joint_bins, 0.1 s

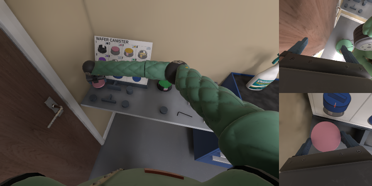R joints 68 -1 -92 75 -130 75 -111, 787 293 910, 33 7 -94, 21 -98 0, 95. L joints 150 -6 30 141 32 90 -162, -9 456 1542, 47 19 -86, 0 -98 -22, 110. Torso joints 842. Base. Head -2 52. Camera 137 1 1594, 62 -2 -79, -3 -100 0

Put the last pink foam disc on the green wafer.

129 128 129 129 129 129 128 220 128 128 128 128 128 128 128 255 128 128 128 128 128 128
